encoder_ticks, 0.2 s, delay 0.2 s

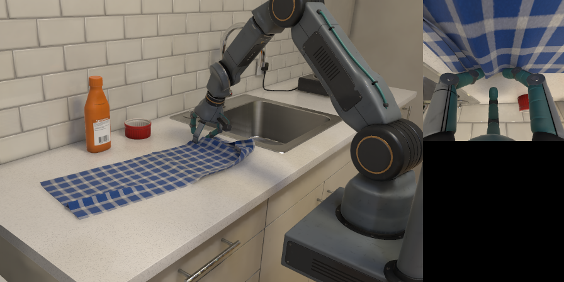R joints 11 42 97 -4 20 -67, 675 -122 930, 41 -8 -91, 61 77 21, 39, tips 0 -26 145, 23 14 145, -25 15 146. Torso joints 536. Camera -139 882 1412, 56 -74 -36, -78 -62 5
2178,2521,3151,2004,2273,1291,39,0,-26,145,23,14,145,-25,15,146,536

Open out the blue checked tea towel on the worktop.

2177,2521,3160,2010,2266,1290,6,0,-15,141,7,5,138,-7,4,139,536
